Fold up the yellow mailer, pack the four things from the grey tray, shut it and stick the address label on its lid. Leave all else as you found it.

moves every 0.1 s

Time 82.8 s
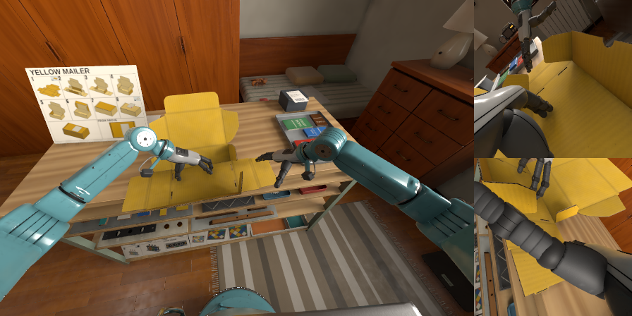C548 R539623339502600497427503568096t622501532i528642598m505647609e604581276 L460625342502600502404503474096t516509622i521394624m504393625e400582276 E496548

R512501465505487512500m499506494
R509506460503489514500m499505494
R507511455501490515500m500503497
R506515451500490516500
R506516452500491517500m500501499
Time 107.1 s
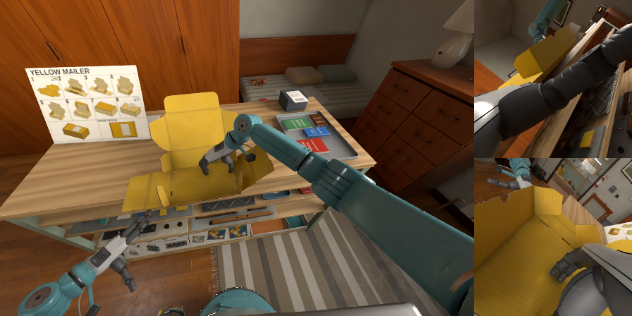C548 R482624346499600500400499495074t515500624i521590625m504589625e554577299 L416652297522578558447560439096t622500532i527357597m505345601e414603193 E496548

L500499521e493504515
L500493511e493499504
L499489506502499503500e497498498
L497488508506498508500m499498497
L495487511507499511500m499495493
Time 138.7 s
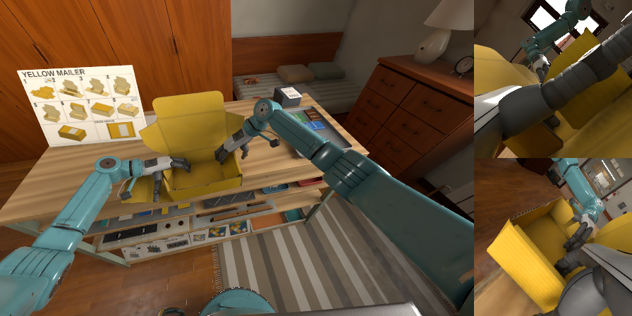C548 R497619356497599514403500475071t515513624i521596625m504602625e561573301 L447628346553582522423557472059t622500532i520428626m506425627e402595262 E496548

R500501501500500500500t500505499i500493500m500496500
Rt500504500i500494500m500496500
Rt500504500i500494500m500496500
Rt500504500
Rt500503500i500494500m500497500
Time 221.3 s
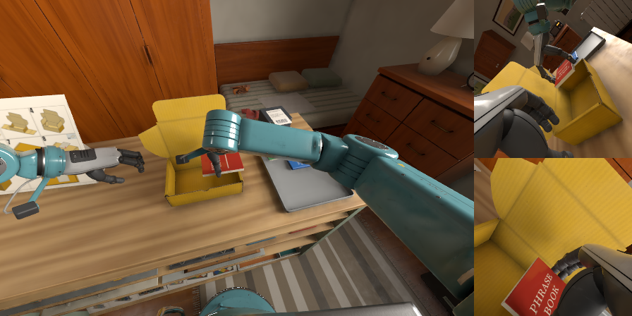C548 R480599335500600500479500598081t515499624i521594626m504595625e558564304 L425593319512595528417525451042t515482624i521425625m504425625e370570233 E496548

R460523499e464508494
R472533500e475513492
R483540501t501511501e486516491
R492539501
R498534501
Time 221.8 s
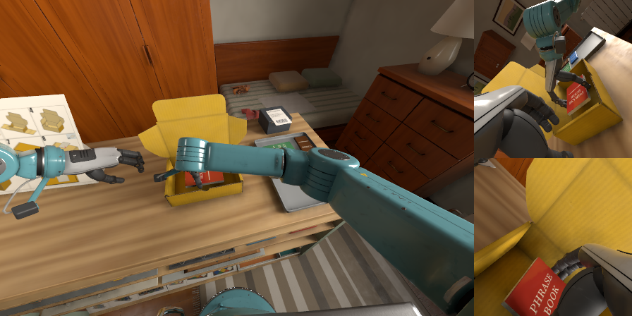C548 R467615335500600500479500598081t515499624i521594626m504595625e545570300 L425593319512595528417525451042t515482624i521425625m504425625e369570233 E496548

R501526500
R501518500
R501509500
hold
R500500500
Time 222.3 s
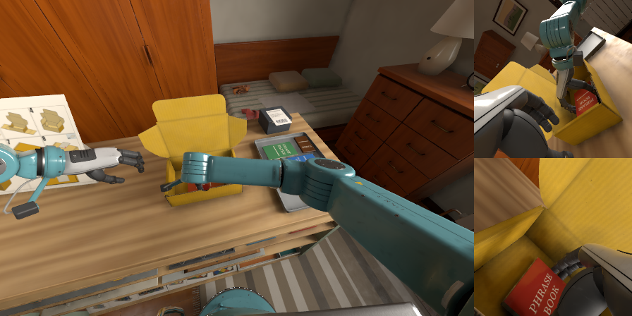C548 R467624335500600500479500598081t515499624i521594626m504595625e545574298 L425593319513595528417525451042t515482624i521425625m504425625e369570233 E496548

hold
R500500500t500508501i500495500m500497500
Rt500503500i500498500m500499500
Rt500499500i500501500m500501500
Rt500499500i500502500m500502500
Rt500498500i500502500m500502500
Rt500498500i500502500m500503500
Rt500494500i500503501m500506500
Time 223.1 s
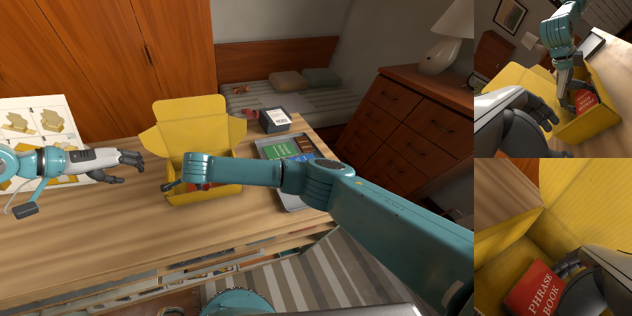C548 R467624335500600500479500598088t515495624i521598626m504598625e545574298 L425593319513595528417525451042t515482624i521425625m504425625e369570233 E496548

Rt500495500i500504500
hold
Ri500502500
hold
R500497500
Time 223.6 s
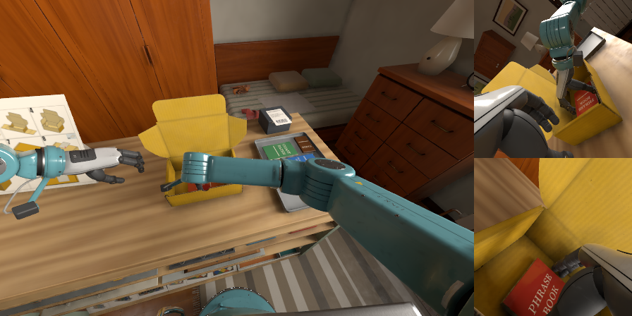C548 R467624335500600500479500598096t515491624i521601626m504602625e545574298 L425593319513595528417525451042t515482624i521425625m504425625e369570233 E496548

R500494500
R501487500
R503480500
R505471500
R509465500e508483509
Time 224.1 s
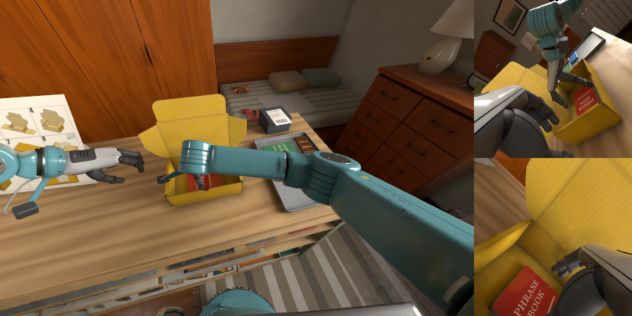C548 R468613335499600501479499598095t515491624i521600626m504602625e546571300 L425593319513595528417525451042t515482624i521425625m504425625e369570233 E496548

R515462499e513481510
R521463500e519483509
R529470501
R536479501
R542489502500499500500
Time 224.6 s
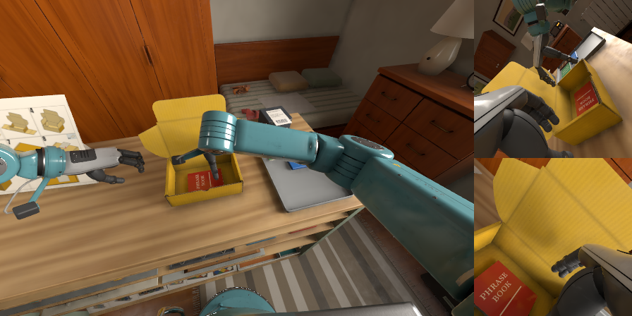C548 R483598335499600501478499598095t515491624i521600626m504602625e559564304 L425593319513595528417526451042t515482624i521425625m504425625e370570233 E496548

R547497503
R549502505500499499500
R548504508500499499500e547498491
R546506514500499500500
R544507521500499500500
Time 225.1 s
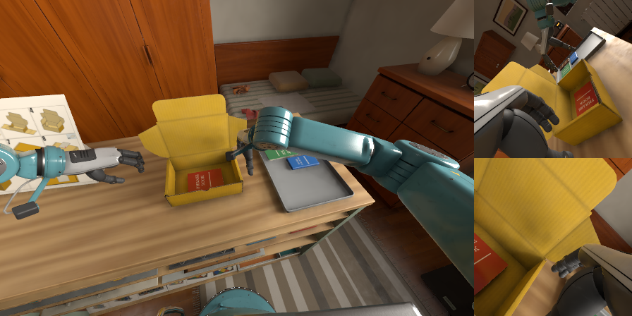C548 R508599340499600502476498597095t515491624i521600626m504602625e583564299 L425593319513595528417526451042t515482624i521425625m504425625e370570233 E496548

R540509528
R537510534500499500500
R535511536
R534511537
R533511537e510495496
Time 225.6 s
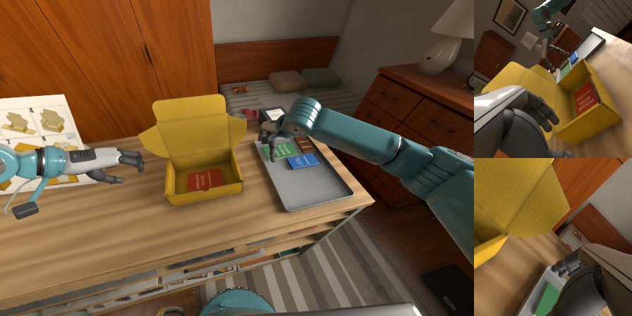C548 R528605358499600501475499597095t515491624i521600626m504602625e595564294 L425593319513595528417526451042t515482624i521425625m504425625e369570233 E496548

R534512538501499500500
R534511538
R532510536
R519506523
R507502508501500500500
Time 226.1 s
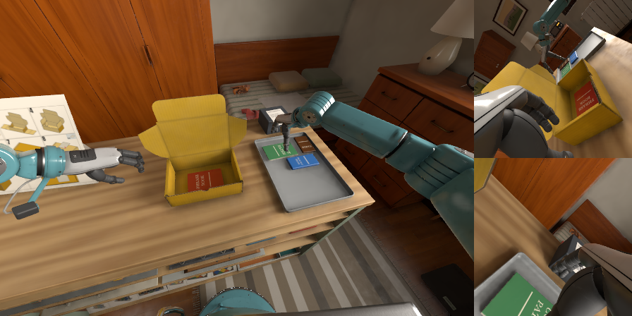C548 R542609373499600501474498597095t515491624i521600626m504602625e596562293 L425593319512595528417525451042t515482624i521425625m504425625e369570233 E496548

hold
hold
R498508498t500503500i500501499m500497500
R497515497t500503501i500502499m500499500
R497521497t500506501i500501500m500498500
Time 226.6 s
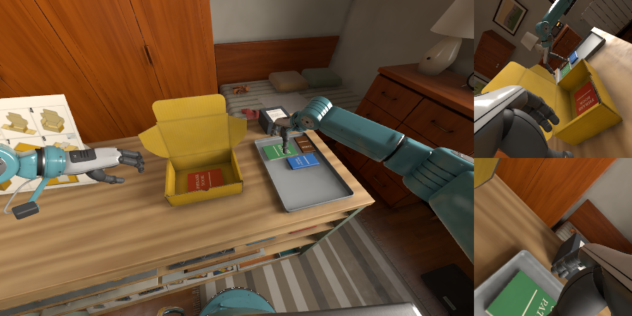C548 R542613373499600502474498597091t515493625i521598627m504601625e596564293 L425593319512595528417525451042t515482624i521425625m504425625e369570233 E496548

R499523499t500501500i500502499
R499522499t500503500i500503499
R500519500t500498499
R500516500i500500499
R500512499i500499500
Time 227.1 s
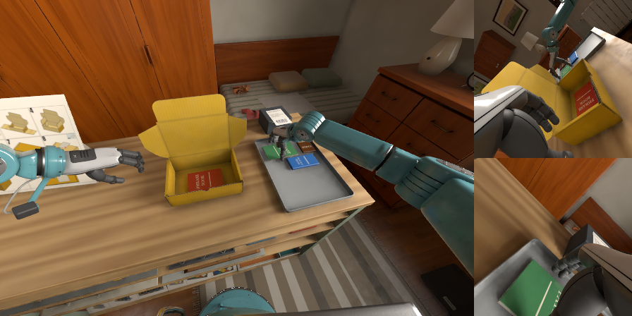C548 R542624372499600502474498597090t515495624i521600625m504600625e595569292 L425593319512595528417525451042t515482624i521425625m504425625e369570233 E496548

R500507500t500499500
hold
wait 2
Rt500506500i500496500m500495500
R500504499
R500505499i500496499m500495500
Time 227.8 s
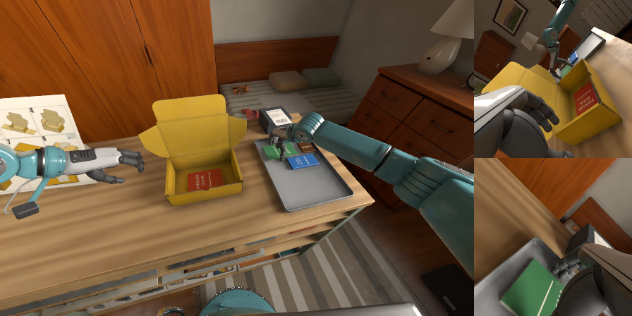C548 R541624373499600502474498597087t515494624i521596626m504597625e594569292 L425593319513595528417526451042t515482624i521425625m504425625e370570234 E496548

Rt500508501i500496500m500494501
Rt501508501i500495500m500495500
R501506500t501508501i500494500m500495500
Rt501508501m500495500
Ri500495500m500495500
Rt500503501i500499500m500495500
Rm500495500
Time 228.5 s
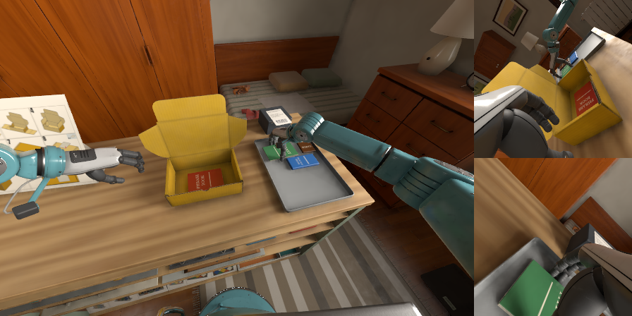C548 R541624373499600502474498597079t515495624i521589625m504589625e594569292 L425593319513595528417526451042t515482624i521425625m504425625e370570234 E496548

R501505499m500495501
Rt500503500m500495500
R501506499i500499500m500499500
Rt501507501i500496500m500499500
Rt501508501
Rt501509501i500496500m500497500
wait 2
R500500500
R500499499
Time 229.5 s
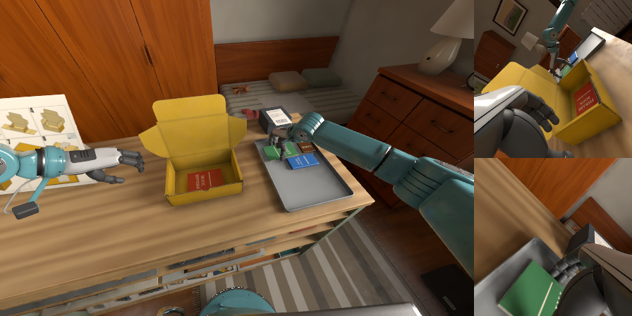C548 R541624373499600502474498597076t515497624i521588625m504588625e594569292 L425593319513595528417525451042t515482624i521425625m504425625e370570233 E496548

R500497499
R500492499
R500485500
R500482501
R500487500t499507501i500495500
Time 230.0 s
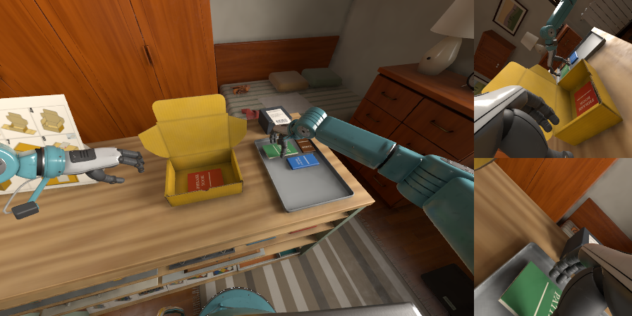C548 R541619372499600502474498597069t516502624i521585625m504586625e595567292 L425593319512595528417525451042t515482624i521425625m504425625e369570233 E496548

Rt500505500i500495500m500497500
Rt500504500m500497500
R500500500i500496500m500496500
Rt500504500i500495500m500495500
Rt500504500i500495500m500495500
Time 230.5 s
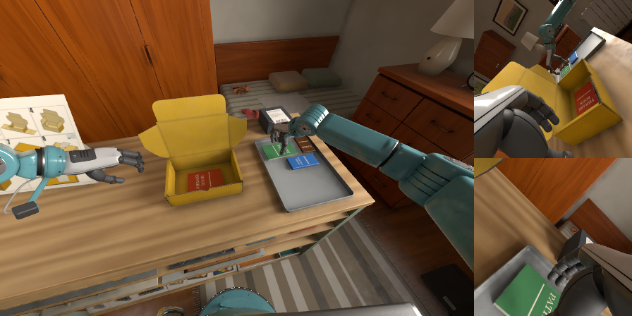C548 R541617372499600502474498597057t515508625i521579625m504581625e596567292 L425593319512595528417525451042t515482624i521425625m504425625e369570233 E496548

Rt500504500i500495500m500495500
Rt500505500i500495500m500495500
Rt500505500i500496500m500495500
Rt500505500i500496500m500496500
Rt500505500i500496500m500496500
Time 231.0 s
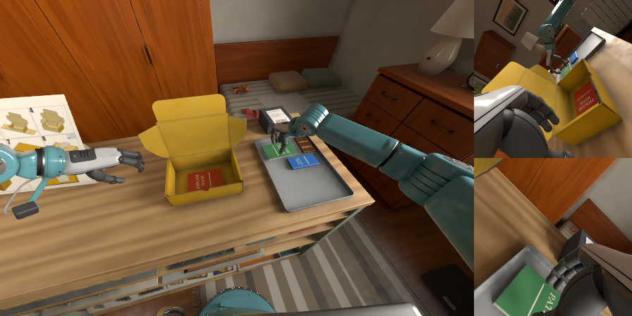C548 R541617372499600502474498597043t515515625i521571625m504573625e596567292 L425593319513595528417525451042t515482624i521425625m504425625e369570233 E496548

Rt500505500i500496500m500496500
Rt500505500i500496500m500496500
Rt500505500i500496500m500496500
Rt500505500i500496500m500496500
Rt500505500i500496500m500496500
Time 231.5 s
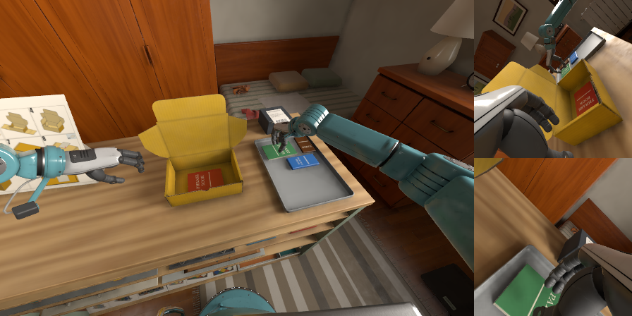C548 R541617372499600502474498597029t516522625i521565625m504567625e596567292 L425593319513595528417525451042t515482624i521425625m504425625e369570233 E496548

Rt500505500i500496500m500496500
Rt500506500i500495500m500496500
Rt500506500i500495500m500496500
Rt499506500i500495500m500496500
Rt499505500i500495500m500495500
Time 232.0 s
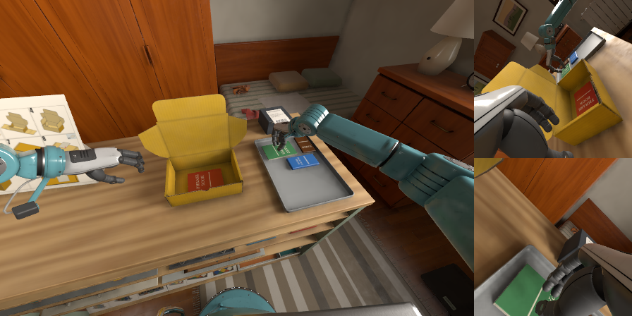C548 R541617372499600502474498597014t515530625i521558625m504561625e596567292 L425593319513595528417525451042t515482624i521425625m504425625e369570233 E496548

Rt500505500i500495500m500495500
Rt500506500i500495500m500495500
Rt500506500i500495500m500495500
Rt500499500i500504500m500504500
R501500501t500491500i500515501m500511500
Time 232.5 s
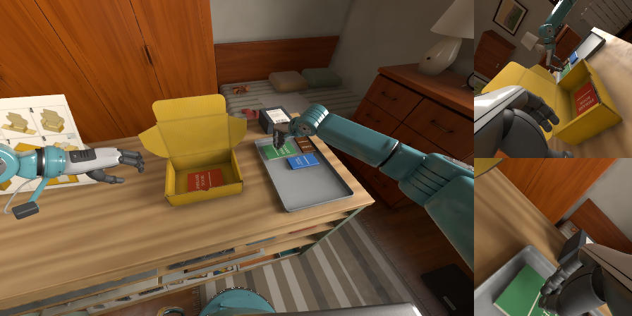C548 R541617372499600502474498597001t515537625i521552626m504555625e596567292 L425593319512595528417525451042t515482624i521425625m504425625e369570233 E496548

R502500502t500485500i500518500m500513500
R503499502499500500500t500483499i500519499m500515500
R503499502t500482499i500518499m500516500
R503499502499500499500t500482500i500518500m500518501
R503499502t500482500i500518500m500520500
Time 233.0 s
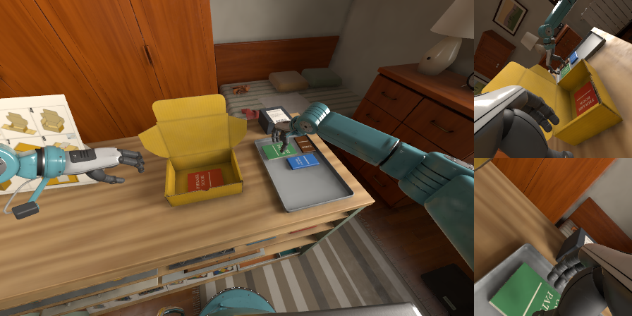C548 R543617373500600501474499597053t515513624i521582626m504580626e595566293 L425593319512595528417525451042t515482624i521425625m504425625e369570233 E496548

R503499501499500500500t500482500i500517500m500519500
R503499501499500500500t500487500i500512500m500514500
R503499502m500507500
R502500502499500500500
R502505501
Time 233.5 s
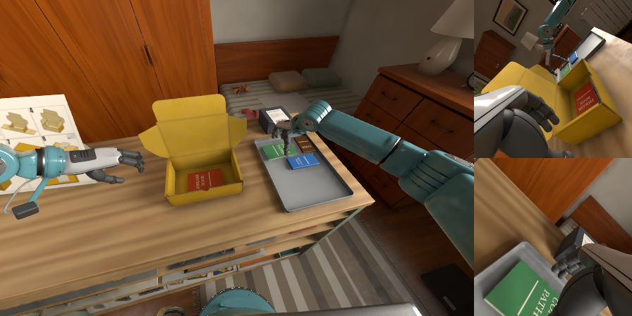C548 R544617374500600499474501597091t515494625i521600626m504599626e595566293 L425593319512595528417525451042t515482624i521425625m504425625e369570233 E496548

R501510501
R501513500
R500513500
R500513500
R500511500
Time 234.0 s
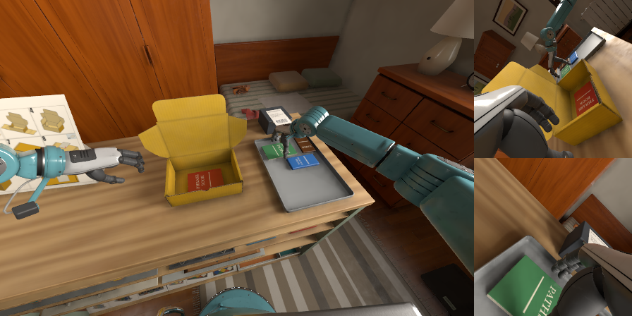C548 R544622374500600499474501596092t514492624i521600626m504600626e594568293 L425593319512595528417525451042t515482624i521425625m504425625e370570233 E496548

R501511499499500499500
hold
Rt502503501
Rt503504501
R503508498t502505501i500499500m500498500
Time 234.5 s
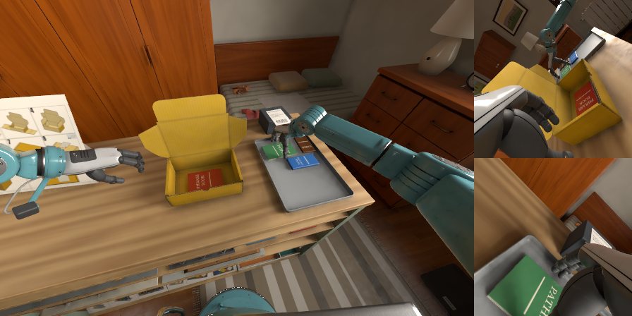C548 R544622375501600497474503596093t514492624i521600626m504600626e593568294 L425593320513595528417526451042t515482624i521425625m504425625e370570234 E496548

R503504498m500500499
R502499498t501509502i500496501m500498500
R501498499t501510502i500496501m500498500
R499498500i500496500
R497499500i500498500
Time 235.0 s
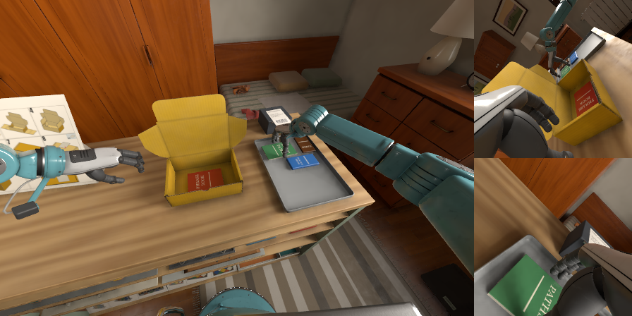C548 R544621374501600498474502596079t515502626i521594627m504597625e594567293 L425593319513595528417525451042t515482624i521425625m504425625e369570233 E496548

R497500499t500503500i500499500m500499500
R498502499t500493498i500504499m500501500
R499505500
R499508500t500494499 L500500500
R500508500
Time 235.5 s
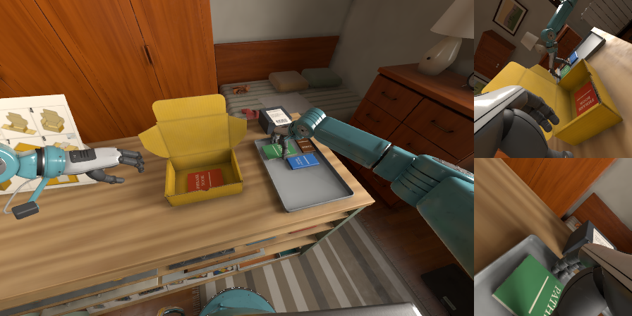C548 R543624374501600498474502596086t515496624i521598626m504597625e593569293 L425593319513595528417525451042t515482624i521425625m504425625e369570233 E496548

R500505500
hold
hold
Rt500504500i500496500m500495500
hold
Rt500504500i500496500m500495501
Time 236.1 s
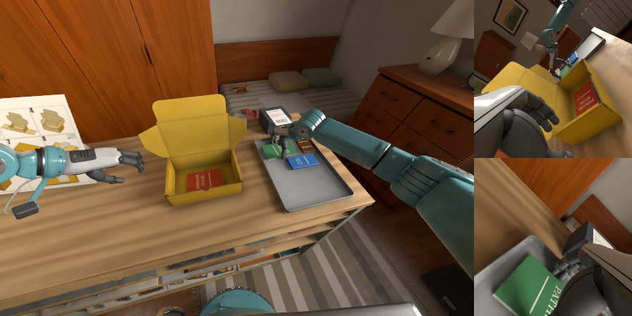C548 R543624374500600500474501597080t515499625i521594626m504595625e593569293 L425593319513595528417525451042t515482624i521425625m504425625e370570233 E496548

Rt500504500i500496500m500494501
Rt500504500i500496500
Rt500499500i500501500
R501506498m500495500
hold
R501507498m501495500
Rm501494501
